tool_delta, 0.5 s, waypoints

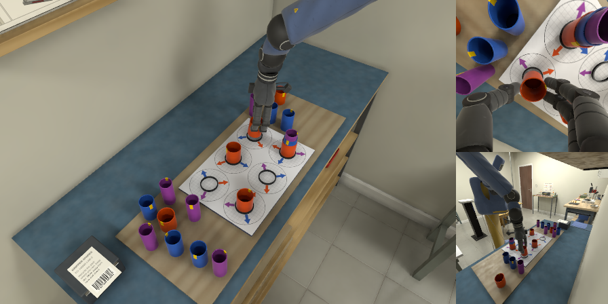R 98 791 826, -11 99 0, 3 0 -100, 42, tips 0 -32 176, 15 32 178, -15 32 178. Camera 887, 0 76 65, 100 0 0

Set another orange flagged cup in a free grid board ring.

R501499510500499500485t500508498i500493498m500495499
